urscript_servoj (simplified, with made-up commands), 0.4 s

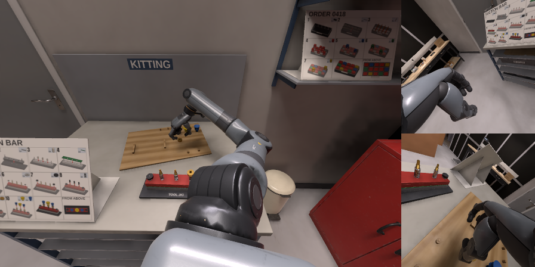R joints -32 61 50 90 100 -89 -60, 304 -650 945, 0 1 -100, 84 55 0, 23, tips 17 19 108, 26 74 109, 6 44 75, -13 40 67. L joints 76 126 -60 142 105 -51 25, 450 300 1128, 0 0 -100, -96 29 0, 32, tips 17 -22 124, 26 -71 124, 6 -71 124, -13 -40 67. Torso joints 645. Base. Head -77 36. Camera 69 -85 1415, 18 -78 -59, -98 -22 0
right: servoj([-0.5510, 1.0682, 0.8730, 1.5664, 1.7453, -1.5447, -1.0440])
right: rq_move(193)
right: set_thumb([0.017, 0.019, 0.108])
right: set_index([0.026, 0.074, 0.109])
right: set_middle([0.006, 0.044, 0.075])
right: set_ring([-0.013, 0.040, 0.067])
left: servoj([1.3193, 2.1983, -1.0515, 2.4844, 1.8345, -0.8925, 0.4295])
left: rq_move(169)
left: set_thumb([0.017, -0.022, 0.124])
left: set_index([0.026, -0.071, 0.124])
left: set_middle([0.006, -0.071, 0.124])
left: set_ring([-0.013, -0.040, 0.067])
set_torso([0.645])
set_base([0.000, 0.000, 0.0000])
set_head([-1.3491, 0.6363])

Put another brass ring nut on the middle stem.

right: servoj([-0.2977, 1.1666, 0.6548, 1.1867, 1.6609, -1.4294, -1.1044])
right: set_index([0.026, 0.073, 0.109])
left: servoj([1.3195, 2.1995, -1.0518, 2.4843, 1.8361, -0.8929, 0.4278])
left: rq_move(170)
left: set_ring([-0.013, -0.040, 0.066])
set_base([0.000, 0.000, 0.0001])
